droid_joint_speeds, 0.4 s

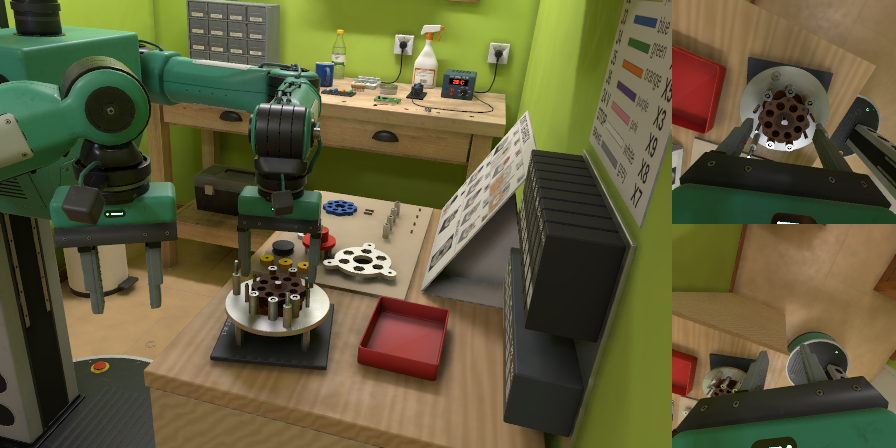R joints 89 79 -72 117 -82 106 -79, 460 -431 182, 0 0 -100, -88 -48 0, 46. L joints 91 -9 -86 70 89 -94 -2, 555 -194 108, 0 0 -100, -99 -15 0, 87. Torso joints 526. Camera 766 -878 503, -17 90 -41, 98 21 6

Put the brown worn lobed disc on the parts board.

[0.00, 0.00, 0.00, 0.00, 0.00, 0.00, 0.00, 0.58, -0.02, 0.00, -0.01, 0.00, -0.02, 0.02, 0.00, 0.20, 0.000]
